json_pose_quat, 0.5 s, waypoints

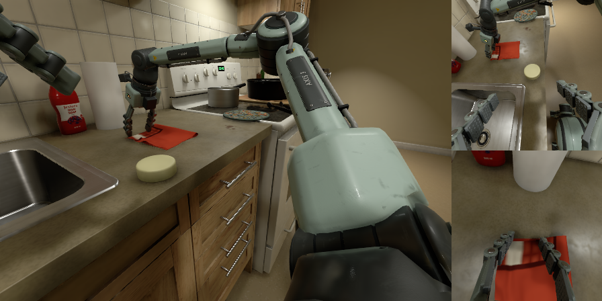R 709 -449 932, 50 -8 -86, -13 -99 1, 59. L 428 -153 1102, 17 -68 -71, -97 -24 0, 116. Camera 118 -77 1119, 50 -77 -39, -84 -55 0
{"right": {"position": [0.709, -0.449, 0.932], "rotation": [0.023, 0.963, -0.063, 0.262], "gripper": 0.059}, "left": {"position": [0.428, -0.153, 1.102], "rotation": [0.234, 0.727, -0.571, 0.300], "gripper": 0.116}}

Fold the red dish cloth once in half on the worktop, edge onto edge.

{"right": {"position": [0.697, -0.457, 0.962], "rotation": [0.022, 0.963, -0.059, 0.261], "gripper": 0.051}, "left": {"position": [0.428, -0.154, 1.102], "rotation": [0.236, 0.724, -0.576, 0.297], "gripper": 0.115}}
